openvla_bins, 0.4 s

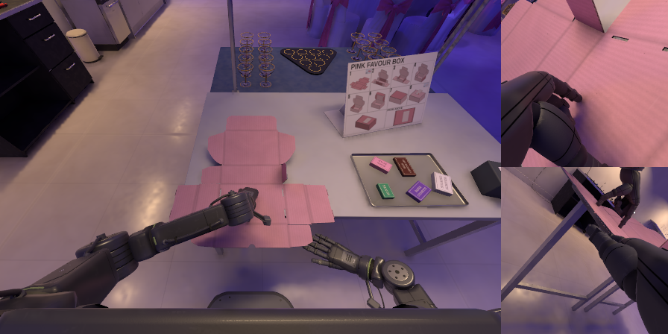R 233 302 640, -31 40 86, -79 -61 0, 24, tips 47 87 63, 23 121 81, 4 126 89, -15 122 82, -33 103 72. L 4 137 678, 0 60 80, -26 77 -58, 58, tips 14 8 102, 13 -88 104, 5 -36 63, -8 -34 55, -18 -32 50. Base. Head 0 53. Camera 1415, 0 -60 -80

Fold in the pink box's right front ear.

118 105 102 121 136 122 72 128 128 128 128 127 129 128 129 127 128 128 128 128 128 128 128 128 128 128 128 128 136 128 128 128 128 128 128 128 128 128 128 128 128 128 128 128 128 128 128 128 128
